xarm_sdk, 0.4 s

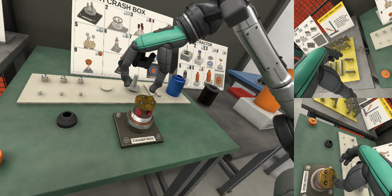R 463 -266 124, 0 0 -100, 72 70 0, 43, tips 15 17 125, 24 75 126, 6 75 125, -10 40 66, -22 39 59. L 469 83 285, 0 0 -100, -100 0 0, 96, tips 15 12 123, 21 -106 124, 4 -106 125, -13 -107 122, -28 -104 102. Base. Head -42 14. Camera 255 -63 266, 56 -65 -51, -61 -74 27
right.set_servo_cartesian([462.8, -265.9, 124.1, -179.9, -0.2, 134.1])
right.set_gripper_position(379)
right.move_thumb(15.5, 17.4, 124.6)
right.move_index(23.7, 75.5, 125.7)
right.move_middle(6.2, 74.8, 125.2)
right.move_ring(-9.6, 40.5, 65.7)
right.move_little(-21.5, 39.1, 59.1)
left.set_servo_cartesian([469.0, 83.3, 284.8, 180.0, 0.0, -90.0])
left.set_gripper_position(850)
left.move_thumb(15.0, 12.0, 123.1)
left.move_index(21.1, -105.7, 124.2)
left.move_middle(4.0, -106.2, 125.3)
left.move_ring(-12.6, -106.9, 121.5)
left.move_little(-28.2, -104.4, 102.2)
base.move(0.0, 0.0, 0.0)
head.move(-42.0, 13.9)

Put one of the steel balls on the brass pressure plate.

right.set_servo_cartesian([526.9, -248.6, 121.1, -179.9, -0.2, 134.6])
right.set_gripper_position(236)
right.move_thumb(14.5, 24.8, 124.7)
right.move_index(23.7, 67.4, 125.7)
right.move_middle(6.2, 67.4, 125.2)
right.move_ring(-9.6, 40.3, 65.5)
right.move_little(-21.4, 39.2, 59.2)
left.set_servo_cartesian([469.0, 83.4, 285.0, 180.0, 0.0, -90.0])
base.move(0.1, 0.0, 0.0)
